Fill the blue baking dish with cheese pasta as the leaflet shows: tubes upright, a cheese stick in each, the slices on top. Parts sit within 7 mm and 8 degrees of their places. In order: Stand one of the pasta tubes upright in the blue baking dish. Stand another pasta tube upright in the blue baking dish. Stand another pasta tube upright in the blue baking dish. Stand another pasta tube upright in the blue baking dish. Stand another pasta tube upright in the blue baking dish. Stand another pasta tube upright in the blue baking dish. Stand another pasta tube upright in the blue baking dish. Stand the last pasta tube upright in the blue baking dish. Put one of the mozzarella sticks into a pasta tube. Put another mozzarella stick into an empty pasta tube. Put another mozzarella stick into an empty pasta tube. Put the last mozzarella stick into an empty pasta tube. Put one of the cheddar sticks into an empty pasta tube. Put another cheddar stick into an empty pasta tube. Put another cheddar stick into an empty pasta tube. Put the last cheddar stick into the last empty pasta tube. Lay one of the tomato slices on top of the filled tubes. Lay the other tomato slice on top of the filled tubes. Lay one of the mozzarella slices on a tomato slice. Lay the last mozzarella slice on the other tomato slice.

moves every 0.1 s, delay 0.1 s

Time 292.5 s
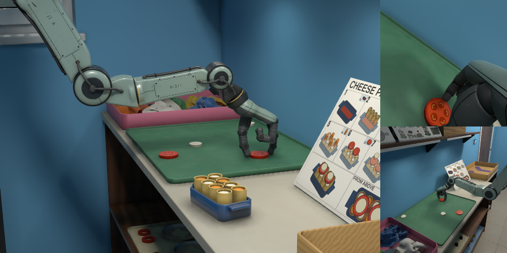C513 R547617675501600500598499522032t519520648i519591650m508553581r487548573e433563649

hold
R500501500
R500500500
R500498500
R500495500
R500493500
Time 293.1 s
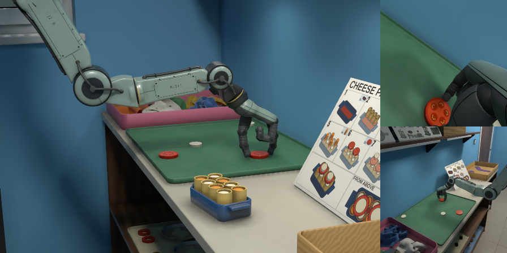C513 R547617675501600500598499522032t519521648i519591650m508553580r487549571e433563649

R501492499
hold
R500498500
hold
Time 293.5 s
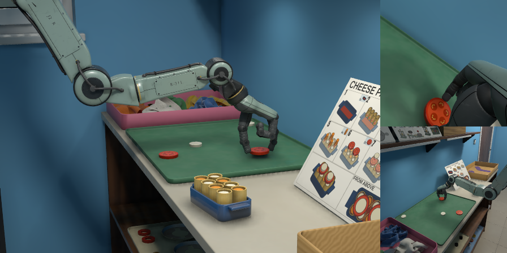C513 R547614674501600500598499522032t519521648i519591650m508553580r487549571e433563649

hold
hold
R500494500t500505500i501495500m500501498r500501499
R500488500t499498501i499502501m500500510r500499509
